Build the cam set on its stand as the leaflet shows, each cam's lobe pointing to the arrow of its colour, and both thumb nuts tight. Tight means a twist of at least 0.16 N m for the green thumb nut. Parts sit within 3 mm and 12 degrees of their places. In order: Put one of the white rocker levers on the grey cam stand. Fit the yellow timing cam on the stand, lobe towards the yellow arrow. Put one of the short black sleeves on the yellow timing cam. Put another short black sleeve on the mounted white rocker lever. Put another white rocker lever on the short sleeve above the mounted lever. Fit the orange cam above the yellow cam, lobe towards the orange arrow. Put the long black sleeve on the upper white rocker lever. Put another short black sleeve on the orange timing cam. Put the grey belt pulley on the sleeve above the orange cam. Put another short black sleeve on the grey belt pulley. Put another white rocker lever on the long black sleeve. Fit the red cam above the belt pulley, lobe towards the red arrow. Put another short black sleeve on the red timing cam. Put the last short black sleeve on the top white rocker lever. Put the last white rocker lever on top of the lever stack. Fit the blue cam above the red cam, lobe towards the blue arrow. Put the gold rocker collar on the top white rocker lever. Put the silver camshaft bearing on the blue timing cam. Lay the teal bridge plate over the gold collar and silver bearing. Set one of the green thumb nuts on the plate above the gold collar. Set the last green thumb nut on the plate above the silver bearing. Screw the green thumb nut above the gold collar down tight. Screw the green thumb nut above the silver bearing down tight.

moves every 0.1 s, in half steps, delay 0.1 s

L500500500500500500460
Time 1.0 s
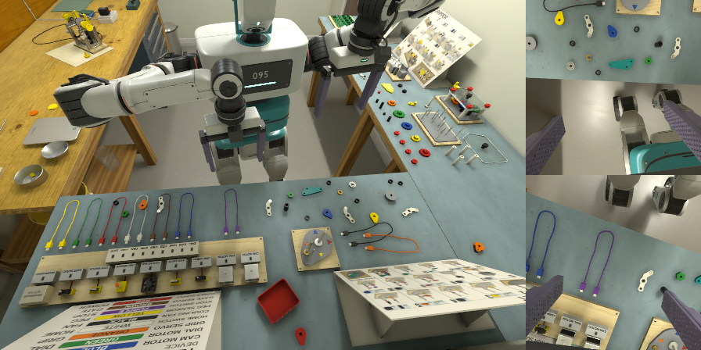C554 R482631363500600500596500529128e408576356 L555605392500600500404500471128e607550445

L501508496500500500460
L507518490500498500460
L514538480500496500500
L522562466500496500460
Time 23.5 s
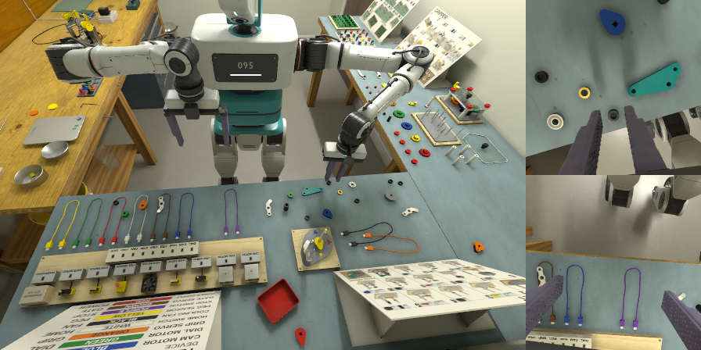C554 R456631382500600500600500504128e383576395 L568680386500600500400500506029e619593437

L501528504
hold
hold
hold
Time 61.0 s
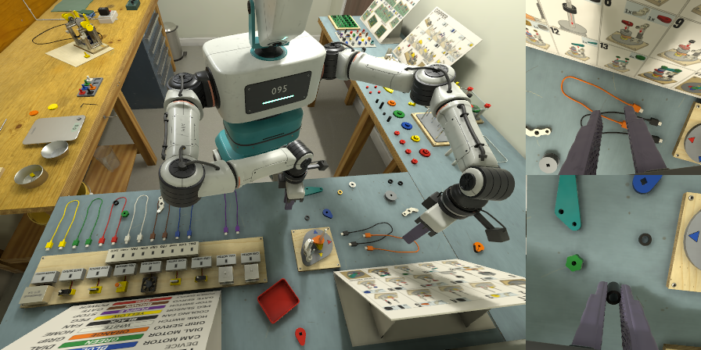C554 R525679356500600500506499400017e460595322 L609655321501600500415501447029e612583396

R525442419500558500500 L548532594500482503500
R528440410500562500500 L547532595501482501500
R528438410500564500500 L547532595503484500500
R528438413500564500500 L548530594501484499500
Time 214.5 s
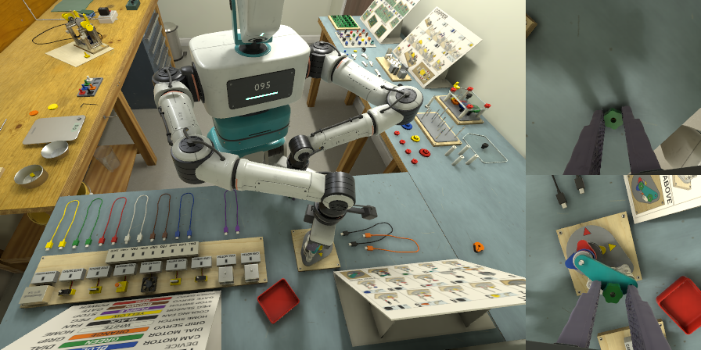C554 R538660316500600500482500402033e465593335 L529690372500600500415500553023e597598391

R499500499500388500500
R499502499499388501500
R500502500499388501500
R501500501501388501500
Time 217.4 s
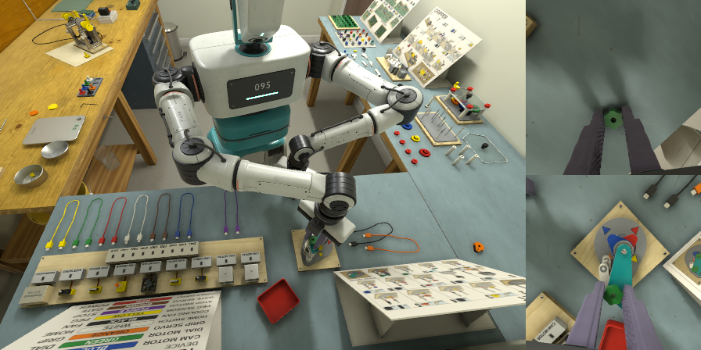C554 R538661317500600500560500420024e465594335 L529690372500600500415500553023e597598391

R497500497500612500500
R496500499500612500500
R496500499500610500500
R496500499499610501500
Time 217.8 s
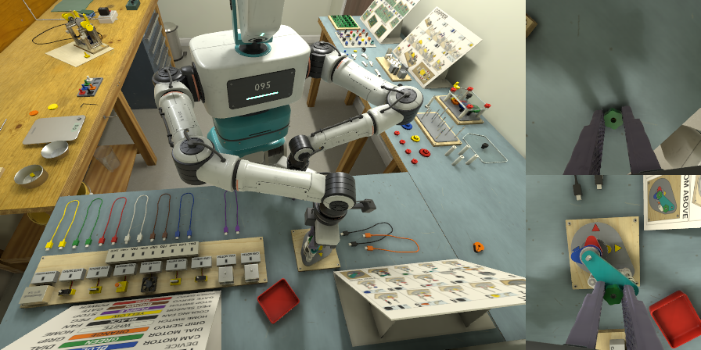C554 R538661316500600500481500402024e465594335 L529690372500600500415500553023e597598391

R496500499499612501500e499486501
R496500499500612500500
R496500499500612500500
R496500499500612500500
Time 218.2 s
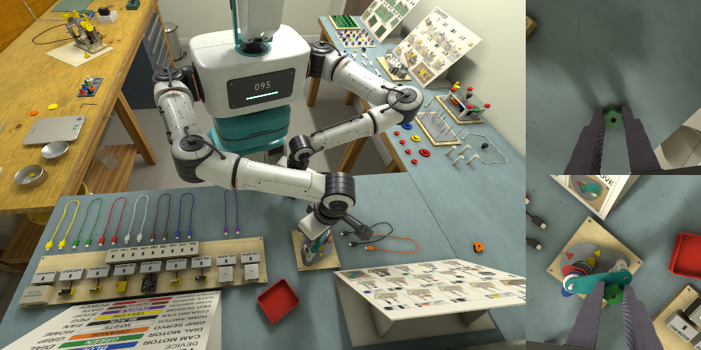C554 R538661316500600500415500448024e465592335 L529690372500600500415500553023e597598391

R496500499500612500500
R496500499500612500500
R499500499500612500500
R499500499500612500500
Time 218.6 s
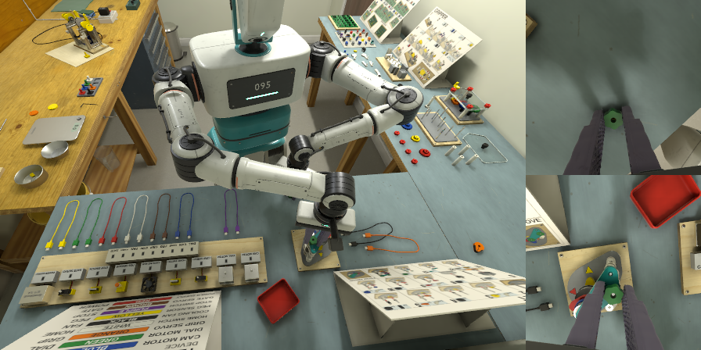C554 R538661316500600500404500528024e465592335 L529690372500600500415500553023e597598391

R499500499500612500500
R497500500500608500500
R499500501500580500500
R500500500501550501500
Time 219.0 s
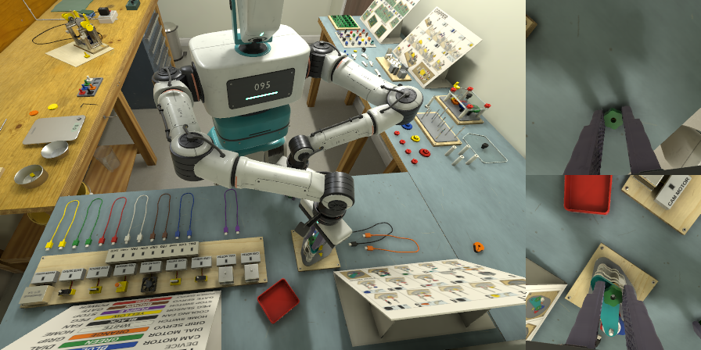C554 R538661316500600499453501588023e465591335 L529690372500600500415500553023e597598391

R500500500500526500500
hold
hold
R503500500500502500513
hold
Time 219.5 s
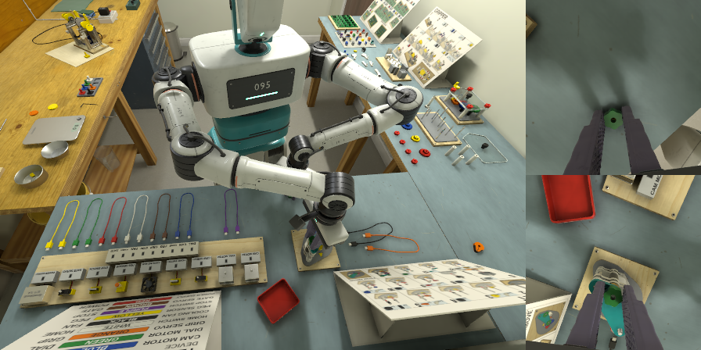C554 R538661316500600500467500594023e465590335 L529690372500600500415500553023e597598391

hold
hold
R500498500 L500498500
R500488500 L500488500
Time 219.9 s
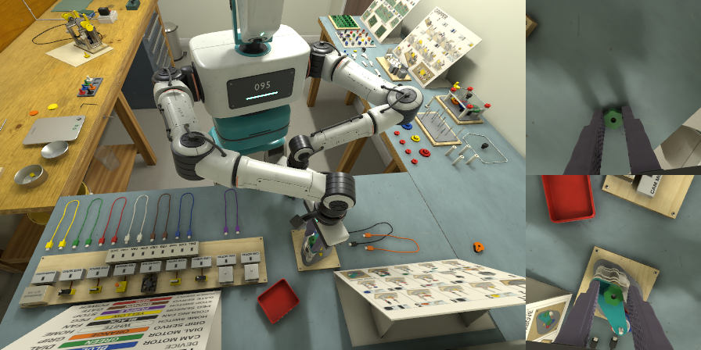C554 R538661316500600500468500595036e465590335 L529690372500600500415500553023e597598391

R497476500 L501472499
R483470500500498500500 L503456491500492500500
R465470502500496500500 L507446481500478500500
R436478503500494500500 L514450466500458500500
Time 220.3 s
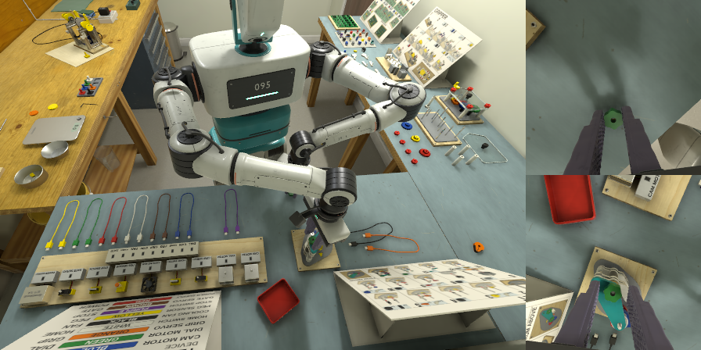C554 R536656316500600499467501595036e463588335 L530685371500600499414500551023e598595392

R412486504501490501500 L520460447500440500500e503476506
R395490505501488501500 L524464437500430500500e500476503
R387490505501488501500 L526460436500426500500e499480501
R386488506501488501500 L526460436500426500500e497482500
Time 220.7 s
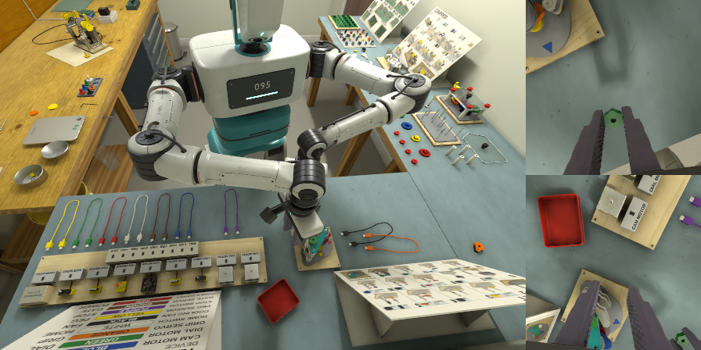C554 R519652317500600499461501592036e444585330 L534675361500600500401500511023e599589393

R386490506501486501500 L527460434499426499500e494484497
R384490505501486501500 L526460433499424499500e487480493
R384490505501488501500 L526460433500424500500
R386490506501488501500 L527460434500426500500
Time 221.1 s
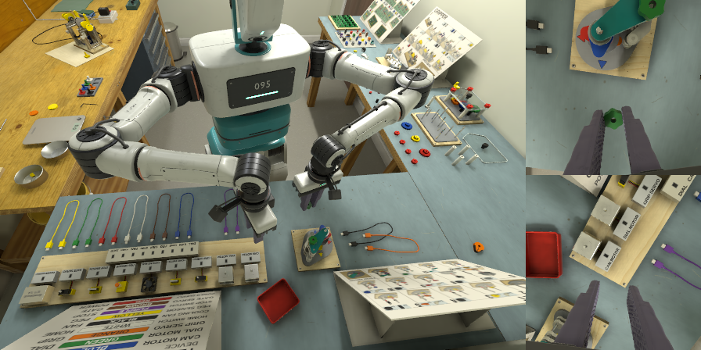C554 R493650318501600499452501588036e419584331 L540666346500600500411500454023e597586393

R387488505501486501500 L526460436497426500500
R384488505503486503500 L523462439499430499500
R387490505503488503500 L522466443499436499500e474482486
R398492505501490501500 L518480456499448499500e479488488
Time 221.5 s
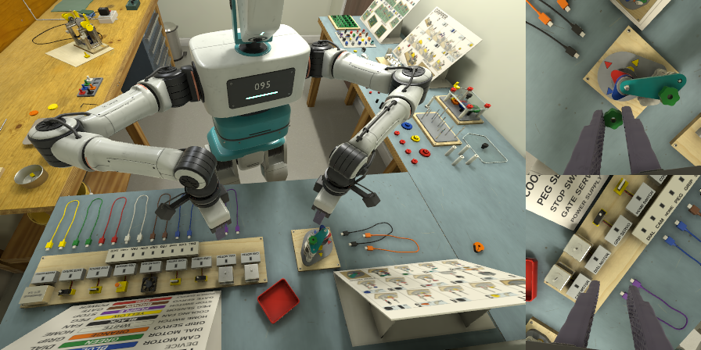C554 R468647319501600499444501583036e396587340 L546657332500600500450500414023e593583390

R415492504501490501500 L514494469497464500500e487498490
R442494502500492503500 L508510483499480501500e494504494
R465496502 L504522493
R483498500 L501518499499498499500
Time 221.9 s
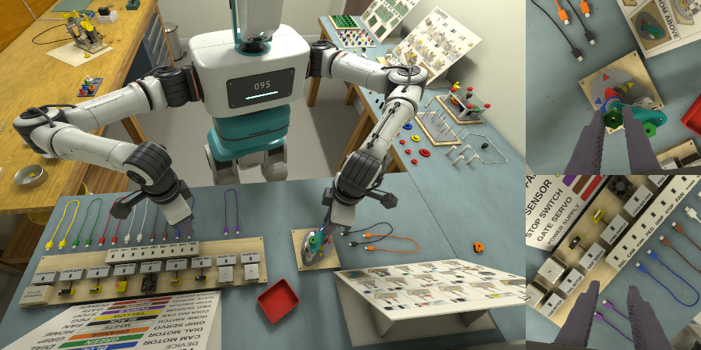C554 R450646319500600500438501579036e382589350 L549655325500600500477500403023e590582388

L500506500
R500500500500500500500
hold
hold
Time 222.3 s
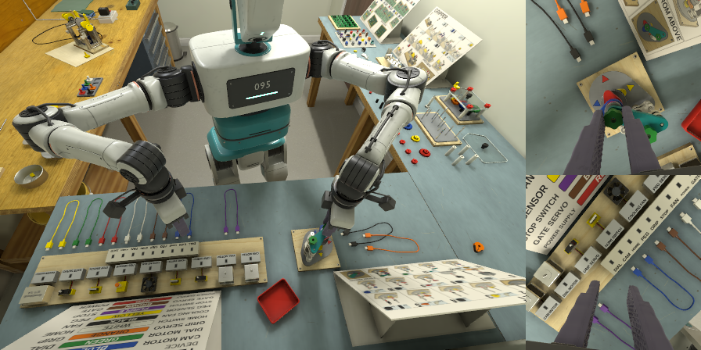C554 R447645319500600499438500578036e380590352 L549657325500600499478499402023e590582388

L500504500
L500508500
L500510500
L500508500
hold
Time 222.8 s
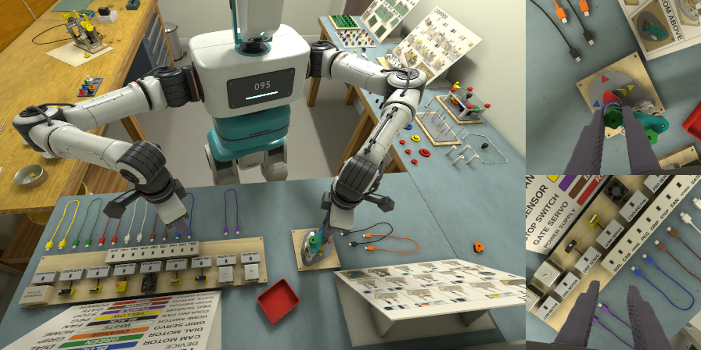C554 R447645319500600500438500578036e380590352 L549658325500600499478499402023e590583387

hold
L501504501500534500500
L501504501501570501500
L500504500500594500500e501508499
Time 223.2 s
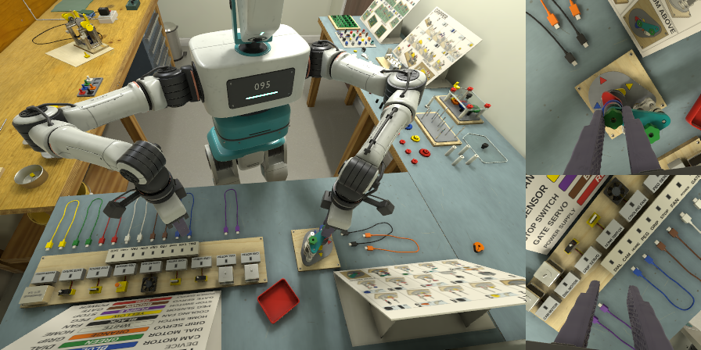C554 R447645320500600500438500578036e380590351 L549658324500600499461499408023e590584387

L500504500500608500500
L500504500500614500500
L500504500500614500500e501510499
L499504501501614499500
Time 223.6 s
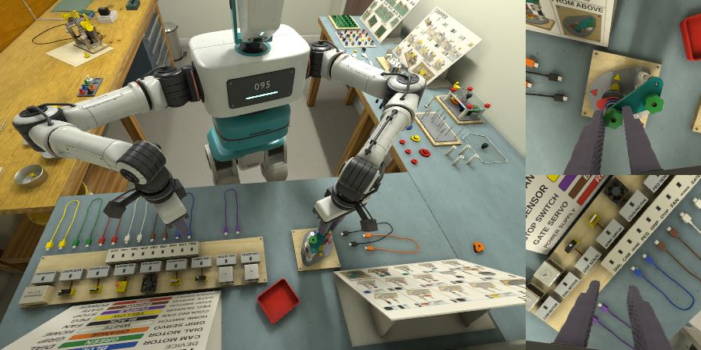C554 R447645320500600499438500578036e380590351 L549658324500600499406499465023e591586387

L499504501500616500500
L500504503500616500500e503506500
L500504503500614500500
L500506503501614499500
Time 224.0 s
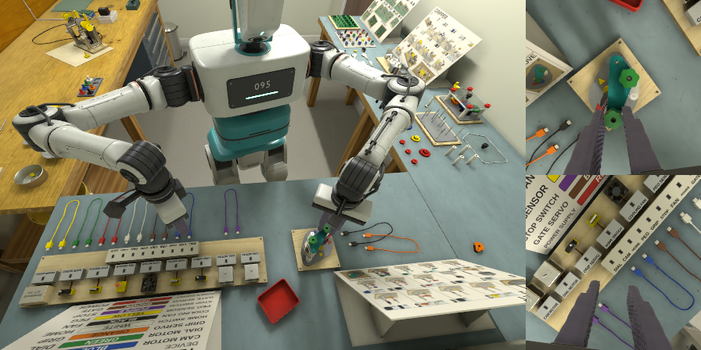C554 R447645319500600499438500578036e380589351 L549659324500600499413500549023e591588387

L500506503501616499500e499506499
L500506503500616500500
L500506503500614500500
L500506503500614500500e501504501
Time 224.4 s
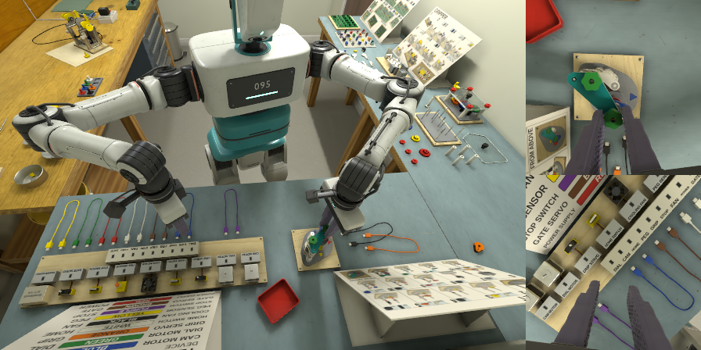C554 R447645320500600500438500578036e380590352 L549659325500600500482500598023e591589387

L500506503500616500500
L500506503500616500500
L500506503500614500500
L501506501500614500500e500506497
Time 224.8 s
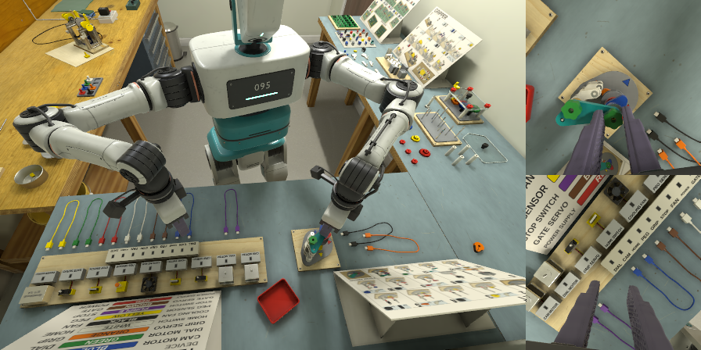C554 R447645319500600499438500578036e380590351 L549659325500600500563500577023e591590387

L503506503500616500500
L503506503500616500500
L501506501501610499510e499504499
L501506501501582499500
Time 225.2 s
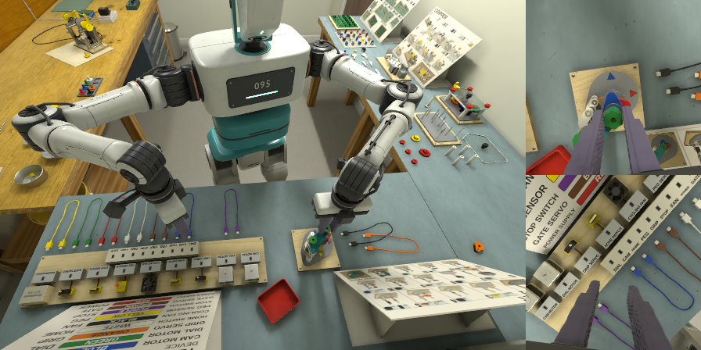C554 R447645320500600500438500578036e380589352 L549659325500600500600500501023e591592387

L501506501500552500500
L501506501500526500500
hold
L501500501500502500500
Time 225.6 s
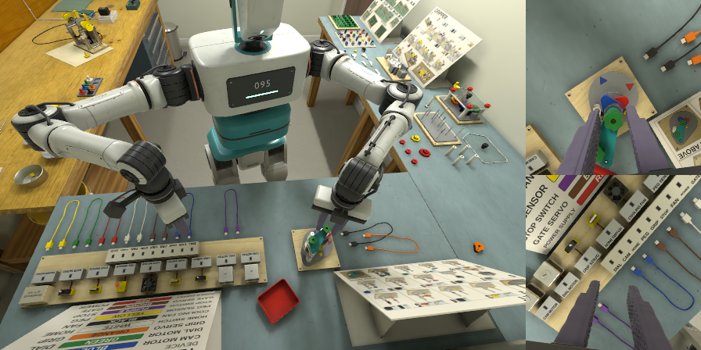C554 R447646320500600500438500578036e380589352 L549659325500600500595500468033e591592387

hold
L500500500
hold
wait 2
L500500500500466500500
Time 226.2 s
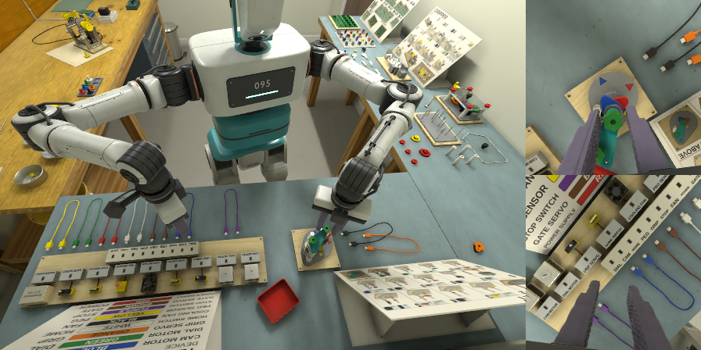C554 R447645319500600500438500578036e380589352 L549659325500600500595500468033e592592387

L500500500500430500500e499492501
L500498500500408500500
L500496500500396500500
L500498500500390500500
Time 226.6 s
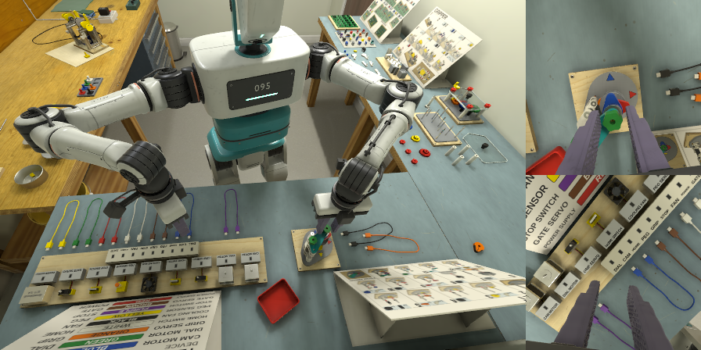C554 R447645319500600499438501578036e380590352 L549659325500600500597500522033e591592387

L500502500500388500500e499492499
L500500500500388500500
L500500500500388500500
L500500500500388500500e497496497
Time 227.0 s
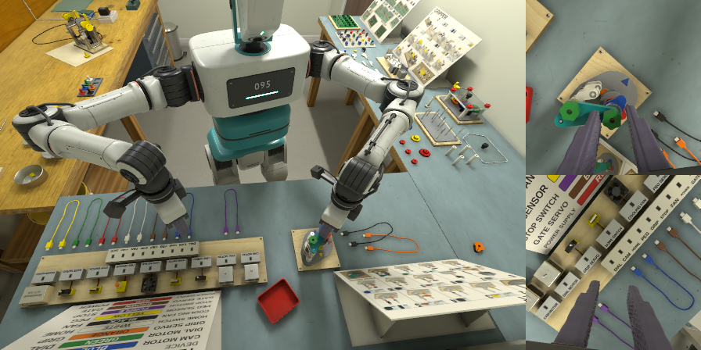C554 R447645320500600500438500578036e380589351 L549659325500600500547500588033e591590387

L501500499500388500500
L500500500500388500500e499488501
L500500500500388500500
L500498500500388500500
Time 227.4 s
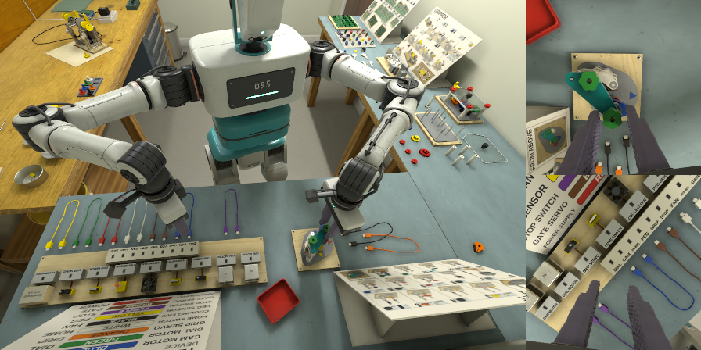C554 R447646320500600500438500578036e380590352 L549659325500600500463500593033e591589387

L500498500500388500500
L500500500500388500500e499490501
L500500500500388500500
L500500500500388500500
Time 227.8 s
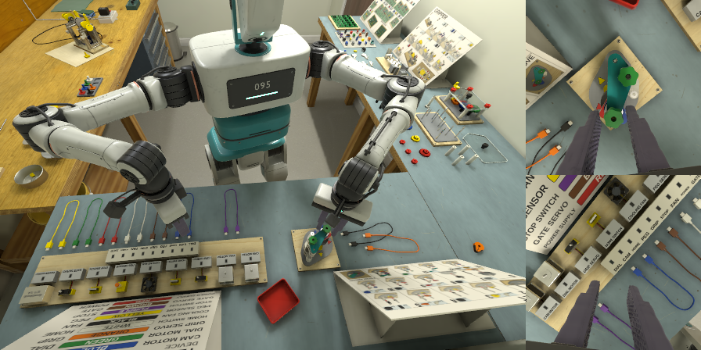C554 R447645320500600500438500578036e380590352 L549659325500600500405501533033e591588387

L500500500500388503500e500492500
L500500500499388501500
L500498500500388500500
L499500501500388500500e496490499
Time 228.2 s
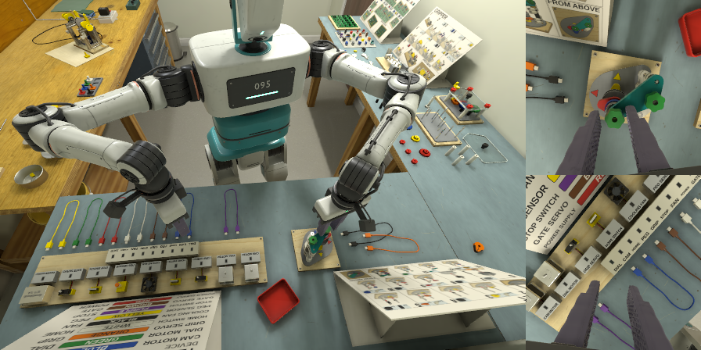C554 R447645320500600500438500578036e380589351 L549659325500600499414500449033e591586387

L500500500500388500500
L500498500500388500500e496484501
L500498500500388500500
L500500500500388500500
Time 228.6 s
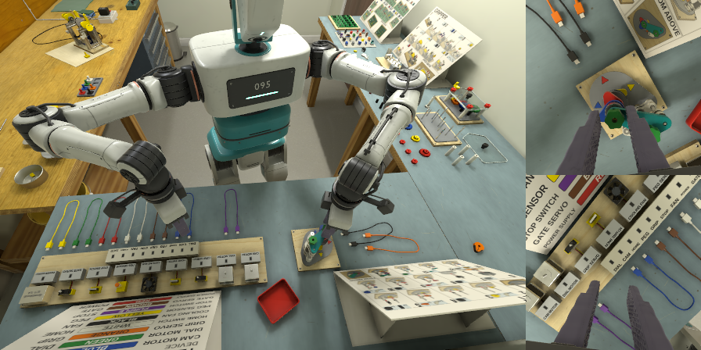C554 R447645320500600500438500578036e380590352 L549659325501600500482500402033e590583387

L500500500499394501467e499490501
L500500500499420501500
L500500500500450500500
L500500500500476500500
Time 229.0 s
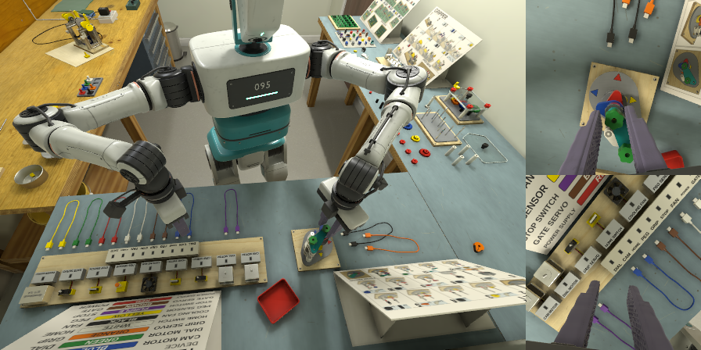C554 R447645319500600499438500578036e380590351 L549659325500600499549499413024e589581388

L501500501500492500500
hold
hold
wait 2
L500500500500534500500
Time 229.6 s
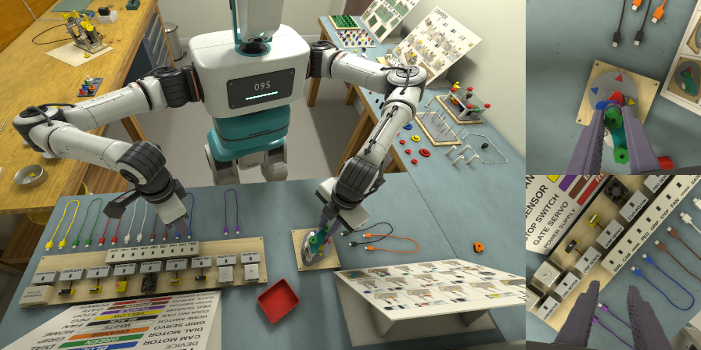C554 R447645319500600500438500578036e380590351 L549659325500600500555500417023e589581388

L500500500500570500500
L501500501500592500500e501504499
L500500503500604500500
L500500503500610500500
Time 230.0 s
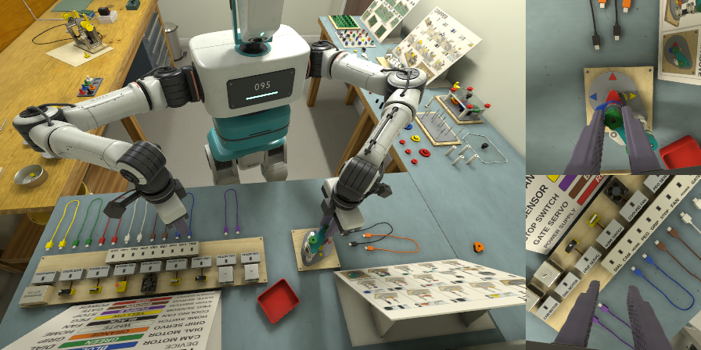C554 R447645319500600500438500578036e380590351 L549659325500600499513499401023e590582388

L500500503500612500500e503508500
L500500503501612499500
L500500503501612499500
L500500503500612500500
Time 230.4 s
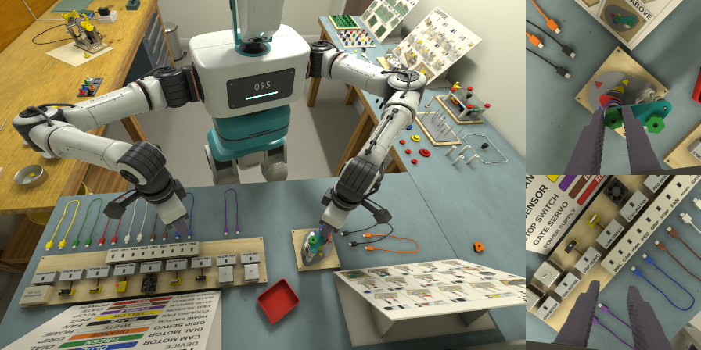C554 R447646319500600500438500578036e380590351 L549659324500600499434499425023e590585387

L501500504500612500500e503504500
L501500504501612499500
L501500504501612499500
L501500504501612499500e500506500
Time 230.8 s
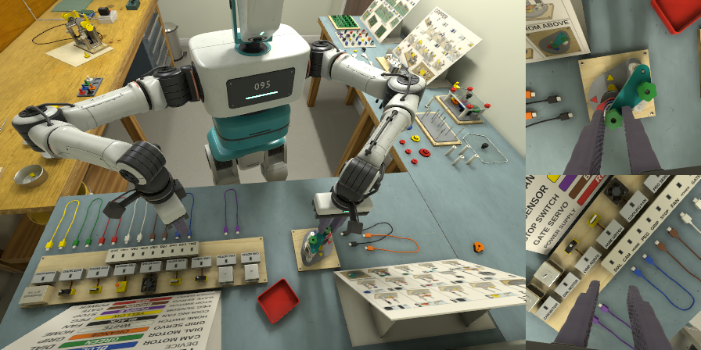C554 R447645319500600500438500578036e380589352 L549659324500600499400500501023e591587387

L501500504501612499500
L501500504501612499500
L504500504500612500500e501506499
L504500504499612499500
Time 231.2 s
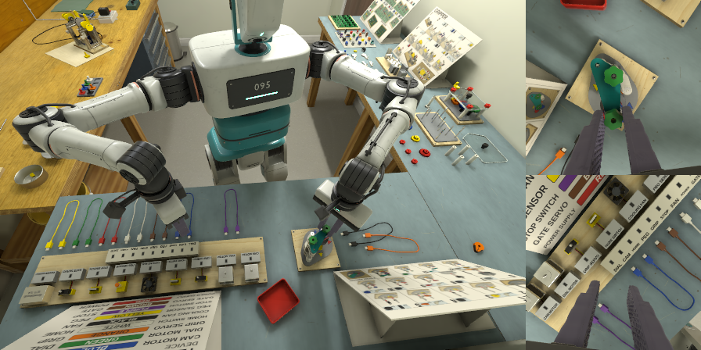C554 R447645319500600500438500578036e380590352 L549659324499600500435500576023e591589387

L504500504499612499500
L503500503501612499500e499504499
L503500503500612497500
L504500501499612499500e501498501
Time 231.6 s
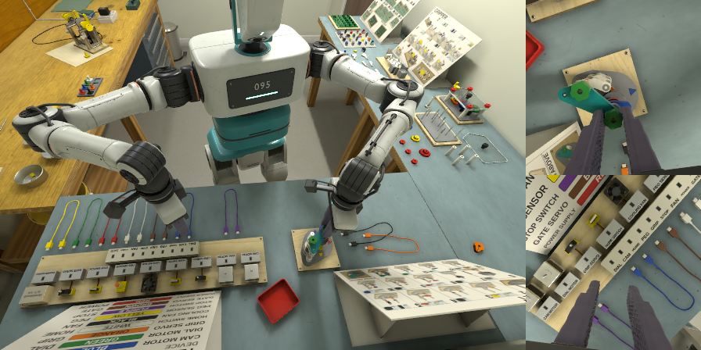C554 R447645319500600500438500578036e380589351 L549659325499600500516500599023e591590387

L504500501500612500500
L504500501500612500500
L504500501500612500500
L503500500500612500500e500500500
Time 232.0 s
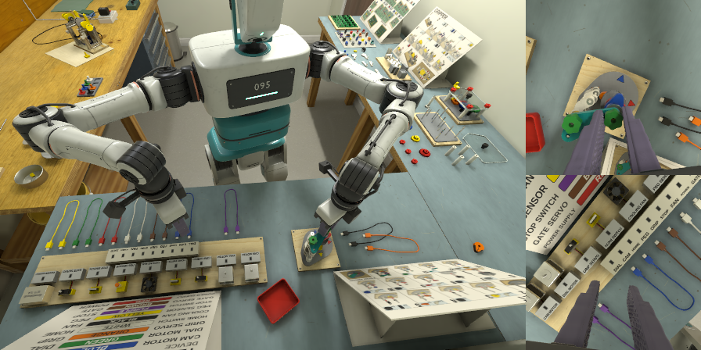C554 R447645319500600500438500578036e380590352 L549659325499600500585500552023e591591387

L503500500499606499510
L503500500499580499500
L501500501500550500500
L501500501500524500500
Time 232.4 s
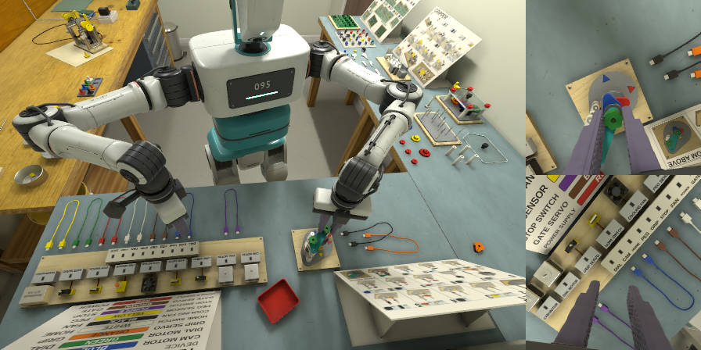C554 R447645319500600500438500578036e380590351 L549659325500600500598500479023e591592387

L500500500500508500500
hold
hold
hold
